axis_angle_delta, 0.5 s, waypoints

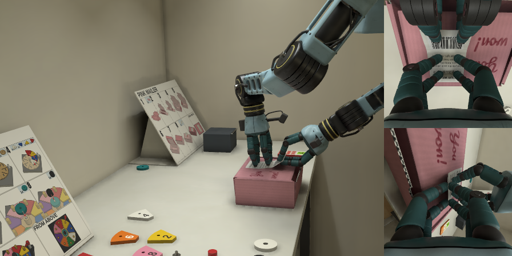R 302 43 899, 82 3 -57, 57 2 82, 0, tips 18 -5 131, 19 7 131, -19 7 130, -19 -5 130. L 364 45 893, -15 0 -99, -4 100 1, 19, tips 18 18 131, 19 -18 131, -19 -17 130, -19 19 131. Base. Camera 87 1365 1263, 34 -92 -20, -94 -34 -4

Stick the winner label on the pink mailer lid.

right position: 0.7 0.1 1.0; rotation: 0.19 0.98 0.09 0.1; gripper: 2.0; thumb: 0.0 -1.5 0.0; index: 0.0 1.2 0.0; middle: 0.0 1.2 0.1; ring: 0.0 -1.5 0.0
left position: -0.2 0.1 -1.1; rotation: -0.26 0.96 -0.05 1.4; gripper: 1.9; thumb: 0.0 0.0 0.0; index: 0.0 0.0 0.0; middle: 0.0 -0.3 0.3; ring: 0.0 -0.3 0.1
base: 0.0 0.0 0.0
